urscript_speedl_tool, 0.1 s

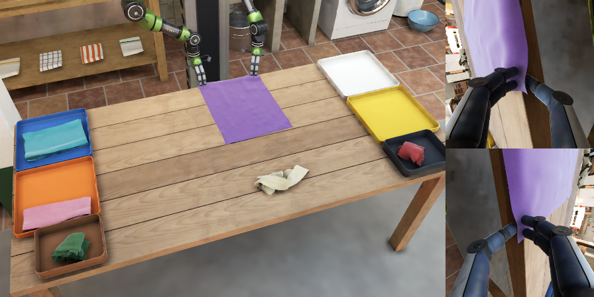R -115 1387 1714, 28 62 -74, 22 -79 -58, 4, tips 0 -11 146, 12 10 147, -12 11 147. L 162 1387 1794, -13 61 -78, 10 79 61, 4, tips 0 11 146, 12 -10 147, -12 -10 146. Base. Camera 1393, 0 74 67, 100 0 0

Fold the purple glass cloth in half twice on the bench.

speedl(in_tool([0.000, 0.000, 0.000, 0.00, 0.00, 0.00]), a=5) # right
rq_move(255) # right
set_thumb([0.000, 0.010, 0.000]) # right
set_index([0.000, -0.010, 0.000]) # right
set_middle([0.000, -0.010, 0.000]) # right
speedl(in_tool([0.000, 0.000, 0.000, 0.00, 0.00, 0.00]), a=5) # left
rq_move(255) # left
set_thumb([0.000, 0.000, 0.000]) # left
set_index([0.000, 0.010, 0.000]) # left
set_middle([0.000, 0.010, 0.000]) # left
set_base([0.000, 0.000, 0.00])
